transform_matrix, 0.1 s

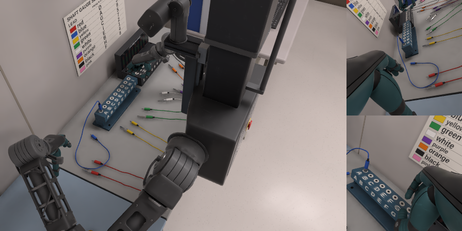R 456 -243 169, 12 22 -97, 92 33 19, 12, tips 18 28 106, 17 66 108, 7 43 74, -10 40 66. L 445 287 226, 0 0 -100, -34 94 0, 96, tips 15 12 123, 21 -106 124, 4 -106 125, -13 -107 122. Base. Camera -126 666 1148, 26 -60 -76, -90 -43 3
right matrix: -0.366 0.923 0.120 0.456 0.915 0.334 0.224 -0.243 0.166 0.192 -0.967 0.169; gripper: 0.012; thumb: 0.018 0.028 0.106; index: 0.017 0.066 0.108; middle: 0.007 0.043 0.074; ring: -0.010 0.040 0.066
left matrix: -0.939 -0.345 0.000 0.445 -0.345 0.939 0.001 0.287 -0.001 0.001 -1.000 0.226; gripper: 0.096; thumb: 0.015 0.012 0.123; index: 0.021 -0.106 0.124; middle: 0.004 -0.106 0.125; ring: -0.013 -0.107 0.122
base: 0.000 0.000 0.000

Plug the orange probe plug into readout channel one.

right matrix: -0.437 0.882 0.179 0.446 0.899 0.421 0.123 -0.295 0.033 0.214 -0.976 0.163; index: 0.017 0.067 0.107; ring: -0.010 0.041 0.065
left matrix: -0.939 -0.345 0.000 0.444 -0.345 0.939 0.003 0.287 -0.001 0.002 -1.000 0.225
